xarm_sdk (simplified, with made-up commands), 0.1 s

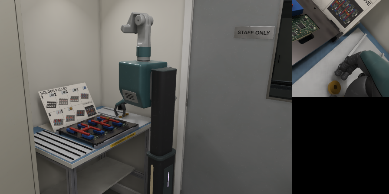R 588 -293 29, 0 0 -100, 91 42 0, 37, tips 15 20 124, 24 72 125, 6 73 126, -10 40 66, -22 39 59. Base. Camera -848 903 669, 67 -70 -26, -71 -70 2
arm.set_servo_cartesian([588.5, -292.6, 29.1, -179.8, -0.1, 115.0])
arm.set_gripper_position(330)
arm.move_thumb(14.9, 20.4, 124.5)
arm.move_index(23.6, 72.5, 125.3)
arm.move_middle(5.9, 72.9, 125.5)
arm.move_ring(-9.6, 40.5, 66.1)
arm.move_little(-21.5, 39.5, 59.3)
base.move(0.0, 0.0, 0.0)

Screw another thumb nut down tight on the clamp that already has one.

arm.set_servo_cartesian([587.8, -292.6, 18.6, -179.9, 0.0, 115.0])
arm.set_gripper_position(260)
arm.move_thumb(14.9, 24.8, 124.5)
arm.move_index(23.6, 67.7, 125.3)
arm.move_middle(5.8, 68.1, 125.5)
arm.move_ring(-9.7, 40.5, 66.2)
arm.move_little(-21.4, 39.2, 59.3)
base.move(0.0, -0.1, 0.0)
